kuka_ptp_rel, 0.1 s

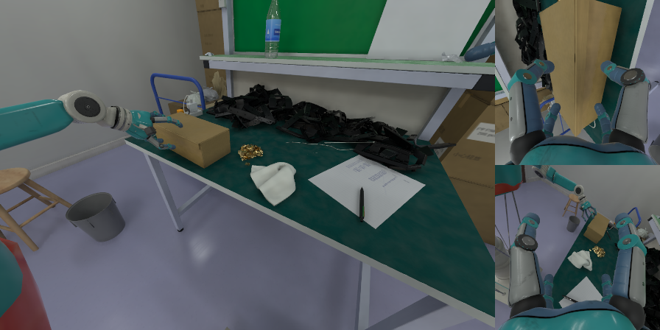R joints 45 24 -11 93 102 -90 64, 444 -68 373, -22 91 -35, 93 9 -35, 126, tips 0 -73 123, 72 0 123, 0 72 123, -72 0 123. L joints -14 46 12 100 60 -38 30, 436 542 119, 81 -7 -58, -47 -67 -58, 89, tips 0 51 123, 51 0 123, 0 -51 123, -51 0 123. Torso joints 505. Camera 149 47 355, 68 44 -59, 54 -84 0

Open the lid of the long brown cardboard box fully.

R: PTP_REL {A1 -0.08, A2 0.04, A3 0.03, A4 0.23, A5 0.02, A6 0.02, A7 0.11}
L: PTP_REL {A1 1.66, A2 -0.21, A3 -0.91, A4 -1.82, A5 -0.02, A6 0.30, A7 -0.58}
L: GRIP(89.2)
